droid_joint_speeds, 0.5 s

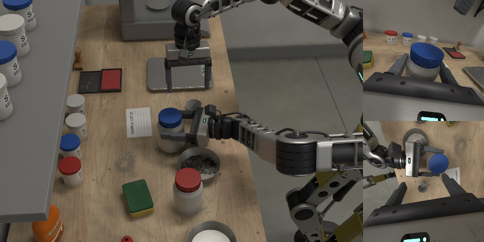R joints 119 12 -118 53 -46 85 121, 557 -76 1104, -1 19 -98, 100 6 0, 91. L joints 95 8 -124 89 -2 -63 -57, 616 -44 991, 95 -26 -14, -27 -96 0, 75. Torso joints 406. Camera 629 915 1959, -4 -71 -71, -100 6 -1

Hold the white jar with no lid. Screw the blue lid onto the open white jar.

[0.00, 0.00, 0.00, 0.01, 0.00, -0.01, 0.00, 0.17, -0.10, -0.04, -0.05, -0.53, -0.11, 0.44, 0.12, 0.44, 0.001]
